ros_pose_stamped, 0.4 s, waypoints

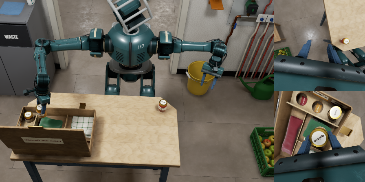R 476 -492 175, 15 -21 -97, -80 -60 0, 51. L 369 441 301, 34 -16 -93, -43 -90 0, 50. Base. Camera 1552 27 1586, -66 1 -75, -2 100 3
right_pose: {position: {x: 0.4762, y: -0.4923, z: 0.1754}, orientation: {x: 0.886, y: -0.445, z: 0.116, w: 0.059}}
right_gripper: {position: 0.0511}
left_pose: {position: {x: 0.3686, y: 0.4407, z: 0.3010}, orientation: {x: 0.957, y: -0.216, z: 0.189, w: 0.041}}
left_gripper: {position: 0.0499}
base: {forward: 0.0000, left: 0.0000, turn_left: 0.000}

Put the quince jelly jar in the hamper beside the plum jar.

right_pose: {position: {x: 0.5337, y: -0.5846, z: 0.1606}, orientation: {x: 0.880, y: -0.457, z: 0.116, w: 0.063}}
right_gripper: {position: 0.0434}
left_pose: {position: {x: 0.3688, y: 0.4405, z: 0.3013}, orientation: {x: 0.957, y: -0.216, z: 0.189, w: 0.041}}
base: {forward: 0.0000, left: -0.0002, turn_left: 0.000}
